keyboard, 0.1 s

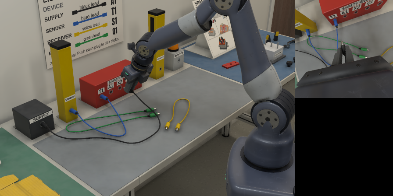R -71 730 1380, -32 89 31, 69 0 72, 14. Base. Camera 1660, 0 49 87, 100 1 0

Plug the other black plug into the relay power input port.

> a4 f12 w12 x14
